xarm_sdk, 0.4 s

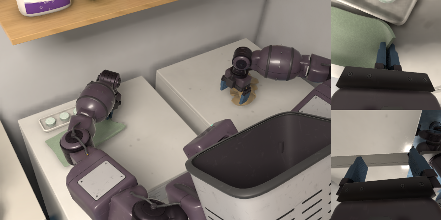R 568 -389 149, 0 0 -100, -99 -12 0, 94. L 824 59 32, -3 14 -99, 13 -98 -15, 6. Camera -180 498 1123, 58 -42 -70, -55 -83 5
right.set_servo_cartesian([568.3, -388.6, 149.5, -179.8, -0.2, -83.2])
right.set_gripper_position(849)
left.set_servo_cartesian([823.7, 59.1, 31.7, -171.6, 0.5, 7.7])
left.set_gripper_position(52)

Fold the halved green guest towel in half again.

right.set_servo_cartesian([568.3, -388.6, 149.7, -179.8, -0.2, -83.2])
left.set_servo_cartesian([821.7, 82.8, 52.2, -187.0, 0.4, 7.6])
left.set_gripper_position(39)
